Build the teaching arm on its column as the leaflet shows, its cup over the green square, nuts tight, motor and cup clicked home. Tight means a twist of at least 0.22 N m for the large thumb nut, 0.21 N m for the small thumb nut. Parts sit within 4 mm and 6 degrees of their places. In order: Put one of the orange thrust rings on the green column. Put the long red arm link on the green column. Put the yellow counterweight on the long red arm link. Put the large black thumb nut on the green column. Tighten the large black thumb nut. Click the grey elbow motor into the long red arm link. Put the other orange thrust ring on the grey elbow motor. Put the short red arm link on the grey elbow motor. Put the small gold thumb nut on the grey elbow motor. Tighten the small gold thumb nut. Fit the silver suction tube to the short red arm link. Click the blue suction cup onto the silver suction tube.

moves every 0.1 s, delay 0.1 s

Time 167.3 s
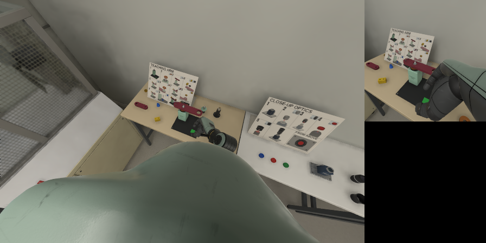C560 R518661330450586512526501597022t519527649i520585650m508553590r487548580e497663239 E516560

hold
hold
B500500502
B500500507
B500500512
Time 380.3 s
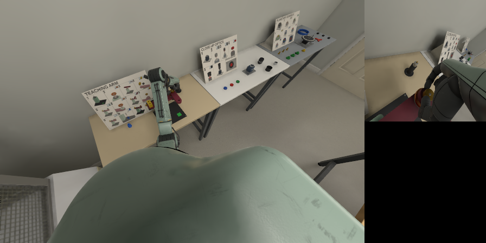C560 R481660404500600500555500584007t522539627i526577630m508554576r487551567e482645302 E466560

Rt502509495i500487493
R505500495500502500500
Rt502508496i500488494
R501498497500500500500t499505498
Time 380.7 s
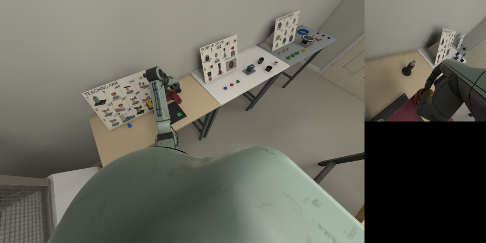C560 R480660404500600500560500580003t525543626i524576630m508554576r486552567e481644303 E466560

Rt498504498i502490495
Rt498509497i502486494
hold
R500499499500500500500i503485494
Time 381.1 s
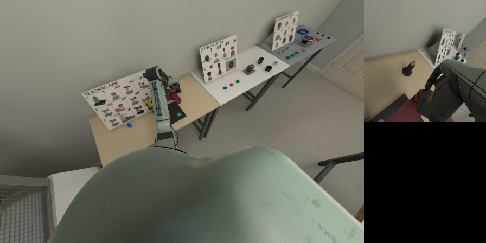C560 R480660405500600500559500581002t526544626i524575630m508554576r486552567e480644303 E466560

Rt499510496i503484493
hold
Rt499506498i501490496
hold
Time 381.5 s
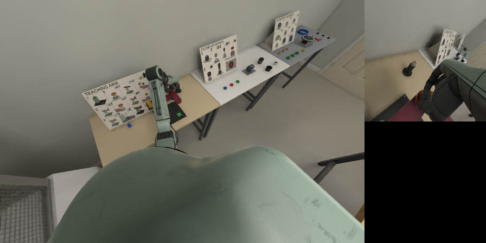C560 R479660406500600500559500581000t525551624i525566627m508554576r486552567e480643304 E466560

Rt499503499i501493497m500500501r500500501
Rt499494502i500503500m500499506r500498505
Rt498484504i498512502m500499511r500500508
Rt498482505i498515503m500499507r500497510
Rt498484505i497516503r500498508
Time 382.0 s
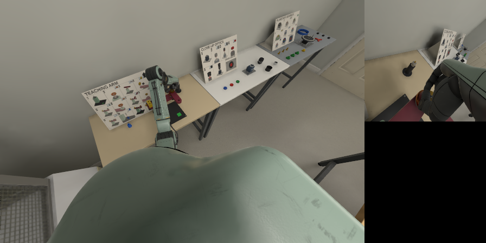C560 R479660406500600500559500581000t524546625i525568627m508553581r487550572e480643304 E466560

Rt499493501i498511502m500500503
Ri500503500m500500505
Rt500500499i500498500
hold
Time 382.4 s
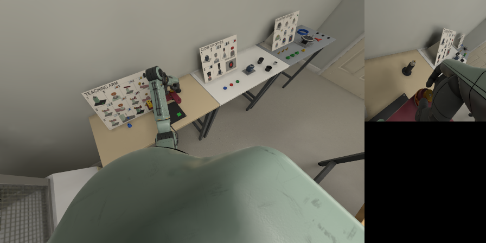C560 R480660405500600500559500580018t522531629i522584631m508552587r487548580e480644304 E466560

hold
hold
R501500499
R503500497500499500500
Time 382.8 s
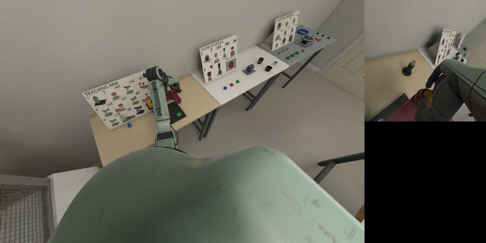C560 R480660405500600500559500580016t522531629i523581631m508552589r487548580e480644304 E466560

R505499495500496500500
R504499496500482500500
R502500498500469500500
R501500499500476500500
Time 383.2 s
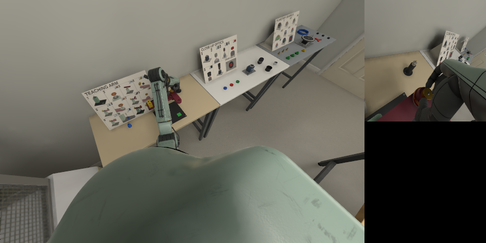C560 R481660404500600500549500587016t522531629i523582631m508552589r487548580e483645302 E466560

hold
R499500500
hold
hold
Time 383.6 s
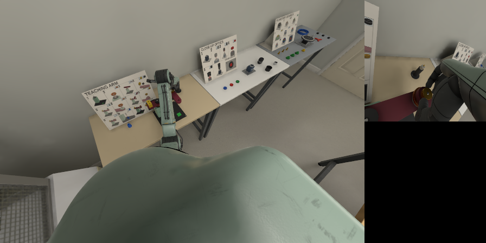C560 R481660404501600500529500596016t522531629i523582631m508552589r487548580e486647300 E466560

hold
R501500500
hold
hold
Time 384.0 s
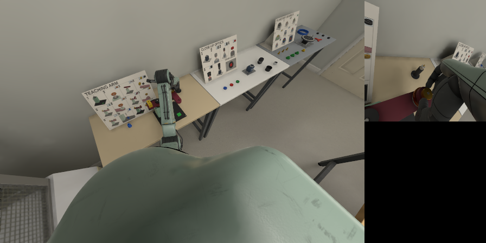C560 R481660404500600500529500596016t522531629i523582631m508552589r487548580e486647300 E466560

hold
R500501500t500501500i500498500
Rt500504500i501495500
Ri501495500
R500500499t500504500i500500499
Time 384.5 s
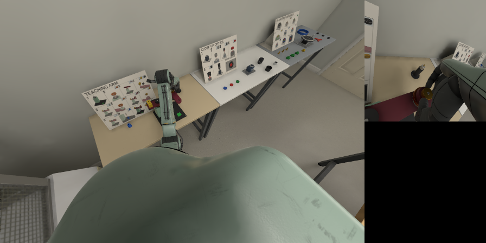C560 R481660404500600500529500596015t522532629i523580631m508552589r487548580e486647300 E466560

R500500499i500501499
Rt500502500
Rt500502500
Rt500502500
Rt500502500
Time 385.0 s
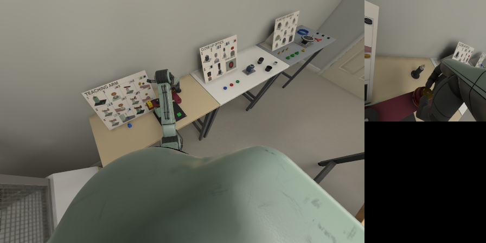C560 R481660404500600500529500596010t522537629i523581630m508552590r487548580e486647300 E466560

Rt500500499i500497499r500500499
Rt501505497i501493497m500500496r500500497
Ri501492497r500500496
Rt500506497i501492497m500500496
Rm500500496r500500496
R500499499500501500500m500500496
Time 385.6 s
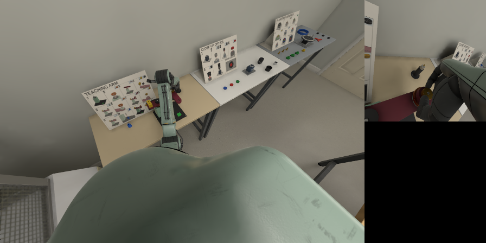C560 R481661404500600500529500596009t522537628i523580630m508553585r487548576e486647300 E466560

R500499499500508500500m500500496r500500497
R500500499500516500500t501506497i502492497m500500496r500501497
R500499499500520500500t502508496i502490496m500500496r500501497
R500499499500520500500t503510495i502488495r500501497
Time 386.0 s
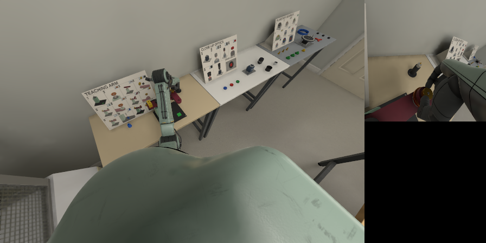C560 R481660404500600500544500590009t521538628i524580630m508553580r487549572e484646301 E466560

R501500499500520500500t503511495i502487494m500501497r500501497
R501500498500521500500t503513494i502485493
R502500498500521499500t504515493i501484492r500501498
R501500498500519499500i501484492r500502499
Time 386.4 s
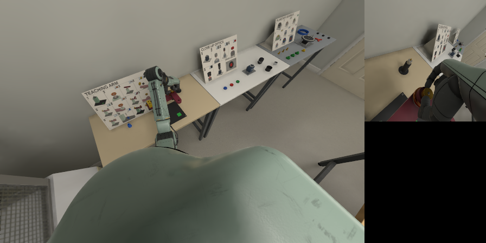C560 R481660404499600500569500573009t519538628i525579630m508554576r487550568e480644304 E466560

R501500497500513500500t506515493
hold
hold
R500499498500500500500
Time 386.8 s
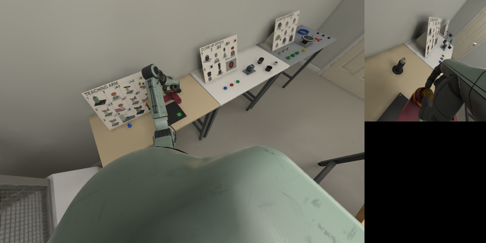C560 R481660404500600500578500562009t518538628i524579630m508554576r487552568e478641306 E466560

hold
hold
R501499498t508515493
R500499499500500500500
hold
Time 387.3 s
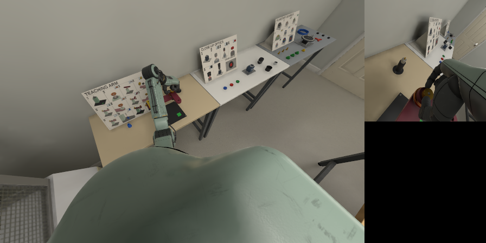C560 R481660404499600500577500563009t518538628i524579630m508554576r487552568e478641306 E466560

hold
hold
R500500499500500500500
hold
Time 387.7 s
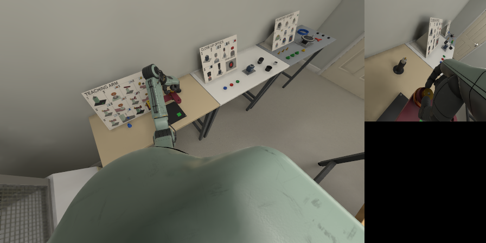C560 R481660404499600500577501564009t519538628i524579630m508554576r487552568e478641306 E466560

Rt509516493
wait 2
Rt505509496i501491496
Rt499501500i500499500
Rt495499500i500501500
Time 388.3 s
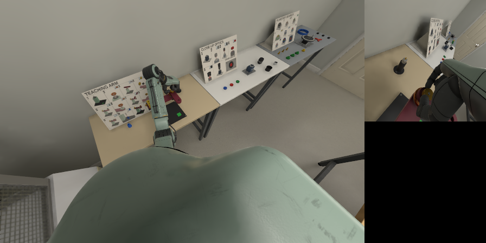C560 R481660405499600500576501565009t523539628i524579630m508554576r487552568e478641306 E466560

Rt496498500
R500500499t498497500i500501500
R500500500i500501500
Ri500501500
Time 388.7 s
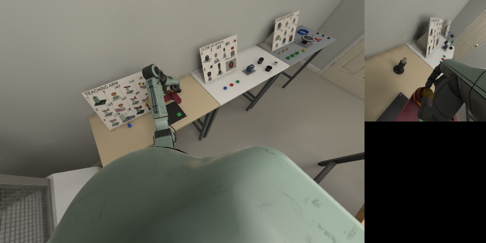C560 R481660404499600500577501564011t519537628i524581630m508554576r487552568e478641307 E466560

Ri500501500
hold
Rt501498500m500499505r500498505
Rt502497501i499499500m500500507r500499506
Rm500500507r500499506
Rt502498500m500500507r500499506
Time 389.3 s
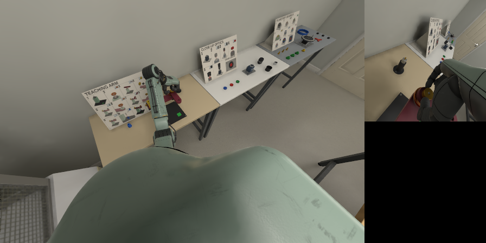C560 R481660405499600500577501564014t520534628i523582630m508553580r487550572e478641307 E466560

Rm500499506r500498505
Rt501499500r500498504
R499499500500503499500
hold
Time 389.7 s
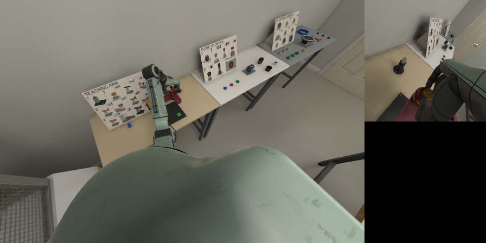C560 R481660405499600500577501564015t522532628i523581631m508552588r487549578e478641307 E466560

R499500500
hold
hold
R501491498
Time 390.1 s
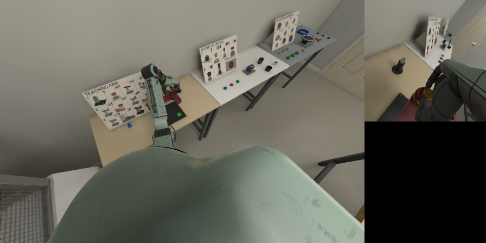C560 R481660405500600500579500562016t522532629i523581631m508552589r487548579e477641307 E466560

R502482497
R502476497
R501476499
R500479500m500500501r500500501
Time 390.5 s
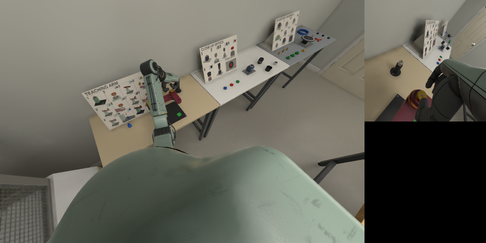C560 R481652404500600500579500562016t522532629i523581631m508552589r487548579e477639309 E466560

R500483500
R500491500
hold
hold
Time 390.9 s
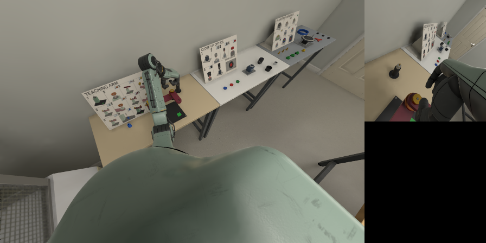C560 R481646404500600500579500562016t522532629i523581631m508552589r487548580e477637312 E466560

hold
Rt501497505i499505507
Rt501485515i497518516
Rt502470520i497534518
Rt500465514i499533510
Rt498471504i500524501
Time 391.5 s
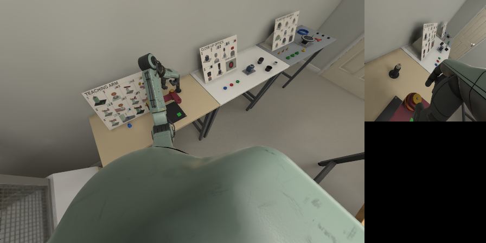C560 R481647404500600500579500562040t523517644i520601647m508552589r487548580e477637312 E466560

Rt496484498
hold
Rt498497499
hold
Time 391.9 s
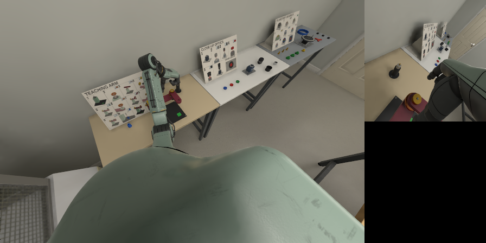C560 R481647404500600500579500562081t520488648i520625648m508552589r487548580e477637312 E466560

Rt500507502i500494502
R501501505503499503500t500511502i500490502
R502502510507498506500t500513501i500488501
R503504515510497509500t500512500i500489500
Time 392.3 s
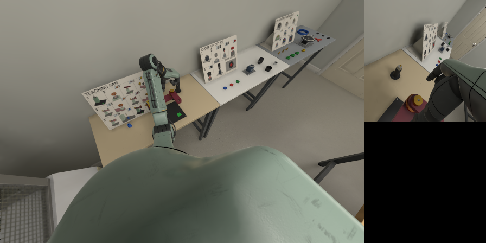C560 R481647405497600503578500563070t520495649i520617651m508552589r487548580e477637311 E466560

R503505518512496511500t500509499i500491499
R504506519512495511500t500509500i500490500
R504507519513495512500t500510500i500490500
R505509520514495512500t500511500i500489500
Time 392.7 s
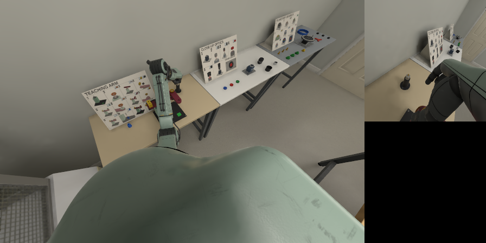C560 R482649414481596519573501568051t520508649i520604650m508552589r487548580e483641308 E466560

R507510522513495512500t500511500i500489500
R510514526512493512500t500510500i500489500
R512517530511492512500t500509500i500490500
R515521531511491513500t500508500i500495500
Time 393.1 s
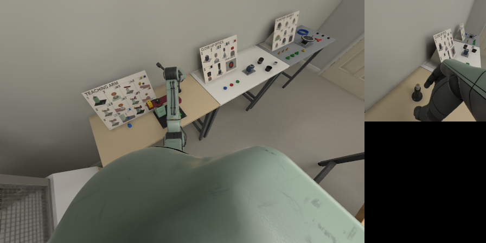C560 R485654426462587532566501575031t520521649i520590650m508552589r487548580e490644305 E466560

R517522531511491513500t500502500i500496500
R519524528510492512500t500503500
R520524525509493512500t500503499i500494499
R519523520508494512500t500501500i500499500
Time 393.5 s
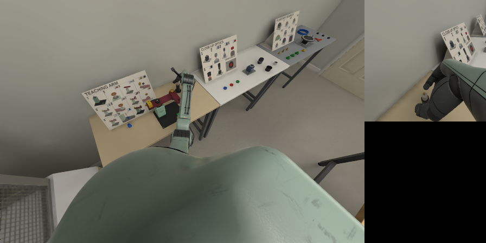C560 R491664439442573537555501584023t519526649i520585650m508552589r487548580e499643306 E466560

R518520515507495510500t500503499i500496499
R516519513506495509500t500500501i500502500
R512519509505497506500
R508520505503499503500
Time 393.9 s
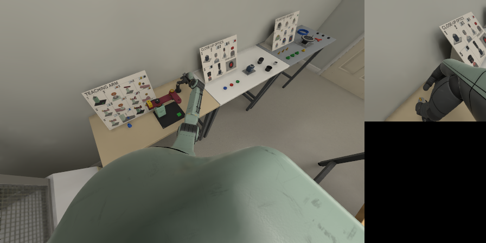C560 R497672446429559537547501588020t520528649i520583649m508552589r487548580e507637312 E466560

R504514502
hold
hold
R492508504
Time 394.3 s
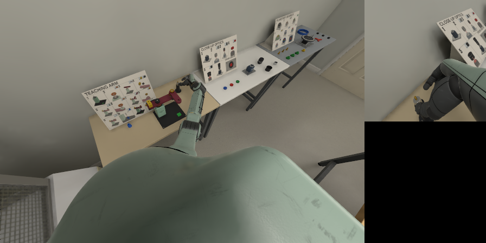C560 R499676447428558538547500589021t519528649i520585650m508552589r487548580e509634314 E466560

R485516508
R483517509
R486514507
R492508503
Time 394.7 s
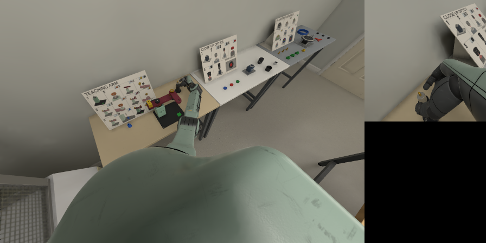C560 R493682450428558538546500589021t519528649i520585650m508552589r487548580e508631318 E466560

hold
hold
R500500500t500504499
Rt500507499i500497500
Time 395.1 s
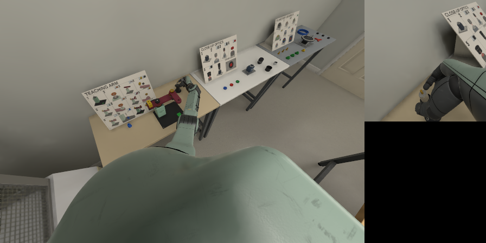C560 R492684450428558538547500588021t519528649i520585650m508552589r487548580e507629320 E466560

hold
Rt500504500
Rt500503500i500497500
Rt500503500i500497500
Rt500503500i500497500
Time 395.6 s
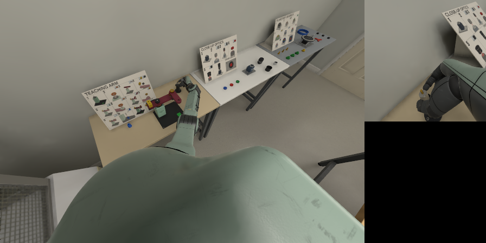C560 R492684450428558538547500588013t520535648i520582650m508552589r487548580e507629320 E466560

Rt500503500i500497500
Rt500503500i500497500
Rt500503500i500497500
Rt499503500i500496500
Rt500501500i500499500
Rt501506498i501494498m500500498r500500498
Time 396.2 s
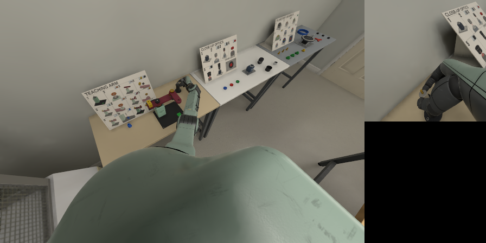C560 R492684450428558538547500588006t520539649i521577650m508552589r487548580e507629320 E466560

Rt501512496i502488496m500500496r500500496
Rt501514495i502487496
Rt501514496i502487497m500500496r500500496
Rm500500496r500500497
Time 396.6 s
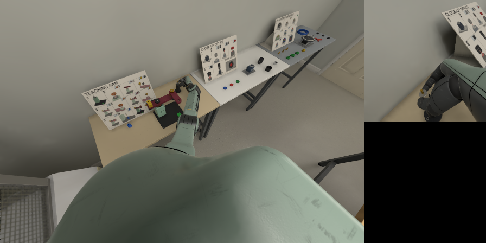C560 R492684450428558538547500588004t520541648i521576649m508552586r487548576e507629320 E466560

Rm500500496r500500497
Ri502487496m500500496r500501497
R500498500
R500488500m500500496r500501497
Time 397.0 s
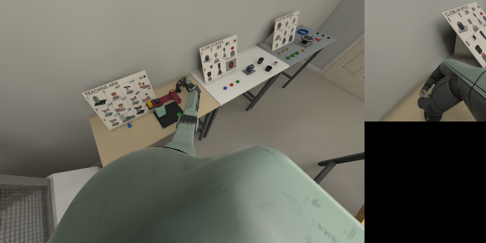C560 R492684450428558538547500588004t520541648i521576650m508552581r487549572e507629320 E466560

R500477500
R500472500t502513496m500501497r500501497
R500471500
R500471500
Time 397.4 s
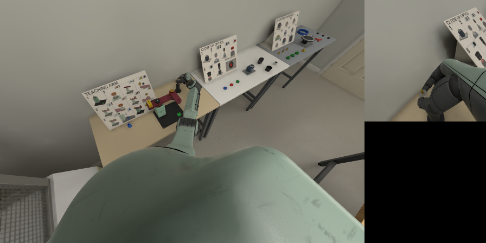C560 R492674450428558538547500588005t520541648i521576650m508553577r487550569e506632317 E466560

R500472498m500501499r500502499
R502476486500499501500
R505480473500498501500
R508482464500497500500
